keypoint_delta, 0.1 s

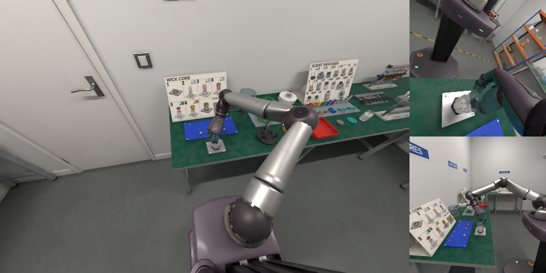R 67 627 478, -5 100 -2, -41 -4 -91, 21, tips 15 29 124, 24 65 125, 6 66 125, -10 40 66, -21 39 59. Base. Head -9 52. Camera 1517, 0 79 62, 100 0 0

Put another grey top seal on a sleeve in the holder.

R496499506503499504497499496t500498500i500502500m500501500r500500500l500500499
